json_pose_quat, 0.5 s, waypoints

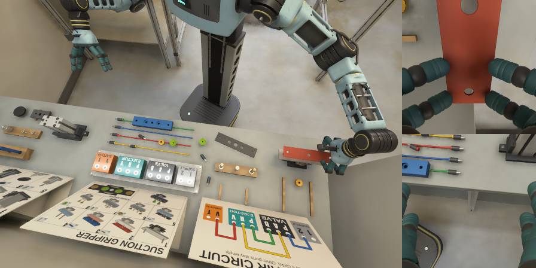R 447 -300 217, 58 34 -74, 50 -87 0, 112, tips 19 -66 131, 19 66 131, -19 66 131, -19 -66 131. L 242 672 96, -1 0 -100, -92 -40 1, 31, tips 19 23 109, 19 -24 109, -19 -24 109, -19 24 109. Base. Camera 616 373 803, -26 -22 -94, -55 84 -4
{"right": {"position": [0.447, -0.300, 0.217], "rotation": [0.094, -0.901, -0.242, -0.348], "gripper": 0.112, "thumb": [0.019, -0.066, 0.131], "index": [0.019, 0.066, 0.131], "middle": [-0.019, 0.066, 0.131], "ring": [-0.019, -0.066, 0.131]}, "left": {"position": [0.242, 0.672, 0.096], "rotation": [0.004, 0.836, -0.548, -0.005], "gripper": 0.031, "thumb": [0.019, 0.023, 0.109], "index": [0.019, -0.024, 0.109], "middle": [-0.019, -0.024, 0.109], "ring": [-0.019, 0.024, 0.109]}, "base": [0.000, 0.000, 0.000]}

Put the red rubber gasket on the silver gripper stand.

{"right": {"position": [0.447, -0.301, 0.217]}, "left": {"position": [0.241, 0.672, 0.088], "rotation": [0.003, 0.834, -0.552, -0.002], "gripper": 0.016, "thumb": [0.019, 0.019, 0.107], "index": [0.019, -0.018, 0.106], "middle": [-0.019, -0.017, 0.106], "ring": [-0.019, 0.017, 0.106]}, "base": [0.000, 0.000, -0.001]}
